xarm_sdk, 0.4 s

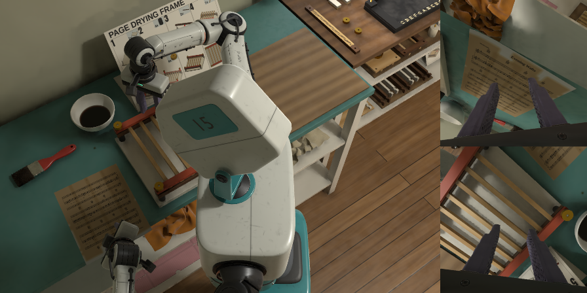R 321 -375 212, 0 0 -100, 92 -39 0, 46. L 414 -36 57, 34 -53 -77, 39 83 -40, 50. Base. Camera 59 545 1438, 4 -55 -84, -100 -4 -2
right.set_servo_cartesian([320.7, -374.7, 212.3, 180.0, 0.0, 67.3])
right.set_gripper_position(305)
left.set_servo_cartesian([414.2, -36.4, 57.2, -152.9, 29.5, 168.9])
left.set_gripper_position(330)
base.move(0.0, 0.0, 0.0)

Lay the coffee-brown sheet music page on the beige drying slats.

right.set_servo_cartesian([320.6, -374.7, 212.3, 180.0, 0.0, 67.3])
left.set_servo_cartesian([402.9, -19.3, 61.3, -146.2, 20.5, 185.4])
